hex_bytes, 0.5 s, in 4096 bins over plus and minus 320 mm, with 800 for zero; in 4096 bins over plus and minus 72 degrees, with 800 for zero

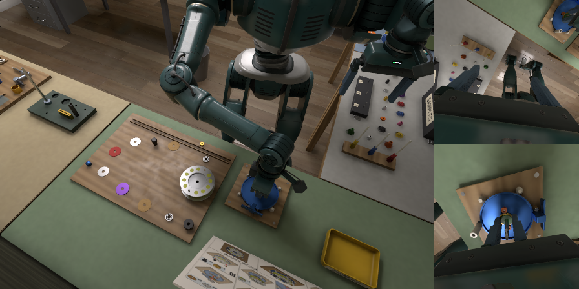R 143 647 302, 0 100 0, -44 0 -90, 23. L 390 405 456, 0 100 0, -98 0 19, 110. Base. Camera 681, 2 81 58, 100 -2 0

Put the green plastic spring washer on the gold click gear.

8017FD7FB8008008008BC800800800800800800000800800800
